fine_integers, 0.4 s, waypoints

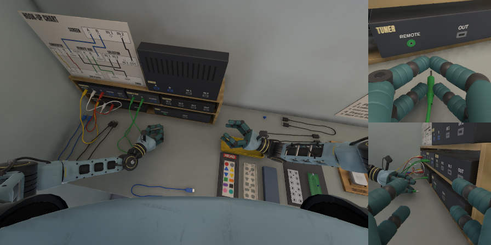R 407 -186 944, 41 91 9, 91 -41 0, 50, tips 19 -33 131, 19 33 131, -19 33 131, -19 -33 131. L 459 122 850, 82 -48 -31, -50 -86 0, 0, tips 19 6 130, 19 -7 130, -19 -9 131, -19 12 131. Base. Head 0 60. Camera 119 0 1519, 49 0 -87, 0 -100 0
40707,-18563,94400,-14354,-9238,-15636,4978,1858,-3317,13124,1857,3280,13088,-1857,3316,13073,-1857,-3255,13097,45935,12160,85036,22422,-6041,16252,0,1853,595,13039,1857,-657,13039,-1857,-905,13123,-1857,1169,13109,0,0,0,10,10520

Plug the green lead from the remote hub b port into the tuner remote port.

40697,-18556,94396,-14352,-9233,-15636,5018,1858,-3264,13157,1857,3315,13091,-1857,3387,13089,-1857,-3291,13101,49708,11619,85904,24088,-3301,17420,0,1853,200,12845,1857,-59,12760,-1857,-44,12747,-1857,366,12808,8,-3,-4,8,10519
